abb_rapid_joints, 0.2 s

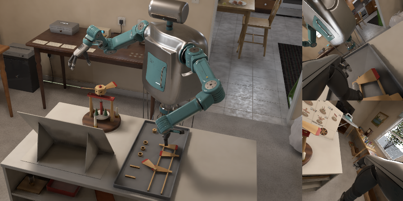R joints 42 44 -16 121 43 -102 33, 484 -295 230, 0 0 -100, 100 0 0, 96, tips 15 -12 123, 21 106 124, 4 106 125. L joints 84 72 -109 89 125 -80 -117, 319 391 58, -9 -1 -100, 53 84 -6, 25, tips 16 -20 107, 16 -74 108, 6 -44 74. Torso joints 354. Base. Camera 1205 1465 1157, -50 -69 -53, -83 56 6
T_ROB_R: MoveAbsJ [41.6,44.0,-16.1,121.4,42.7,-101.6,32.8], vmax, fine, tool0;
T_ROB_R: g_MoveTo 96.0;
T_ROB_R: Set_thumb [15.0,-11.9,123.1];
T_ROB_R: Set_index [21.2,105.6,124.3];
T_ROB_R: Set_middle [4.0,106.2,125.3];
T_ROB_L: MoveAbsJ [84.1,72.3,-108.6,88.6,125.4,-79.8,-117.0], vmax, fine, tool0;
T_ROB_L: g_MoveTo 24.5;
T_ROB_L: Set_thumb [16.3,-19.5,106.7];
T_ROB_L: Set_index [16.4,-74.4,107.9];
T_ROB_L: Set_middle [6.4,-43.7,74.0];
Set_torso [354.3];
Set_base [0.0,0.0,0.0];

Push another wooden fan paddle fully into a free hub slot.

T_ROB_L: MoveAbsJ [86.6,70.8,-110.8,85.2,130.6,-73.9,-105.0], vmax, fine, tool0;
T_ROB_L: g_MoveTo 24.6;
T_ROB_L: Set_thumb [16.2,-19.5,106.7];
T_ROB_L: Set_index [16.4,-73.9,107.8];
T_ROB_L: Set_middle [6.4,-43.7,73.7];
Set_base [0.1,0.0,0.0];
